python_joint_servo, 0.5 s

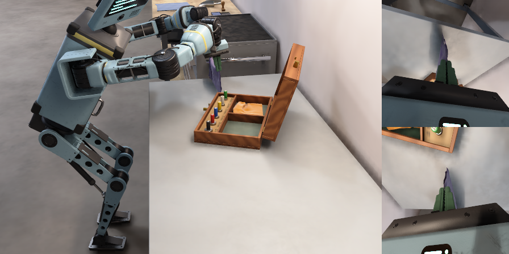R joints 128 12 -75 68 86 -96 -43, 624 -38 140, 16 12 -98, -97 -15 -17, 2. L joints 122 42 -69 93 94 -86 -32, 591 174 138, 22 -36 -91, 97 15 17, 2. Torso joints 329. Base. Camera 520 -1849 794, -2 88 -47, 100 0 -4
right.servo_j([2.243, 0.207, -1.315, 1.186, 1.498, -1.682, -0.752])
right.gripper.move(0.002)
left.servo_j([2.127, 0.738, -1.211, 1.631, 1.643, -1.494, -0.551])
left.gripper.move(0.002)
torso.move(0.329)
base.move(0.000, 0.000, 0.000)

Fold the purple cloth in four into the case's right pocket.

right.servo_j([2.184, 0.298, -1.315, 1.393, 1.449, -1.612, -0.739])
right.gripper.move(0.000)
left.servo_j([2.079, 0.830, -1.224, 1.890, 1.518, -1.417, -0.328])
left.gripper.move(0.000)
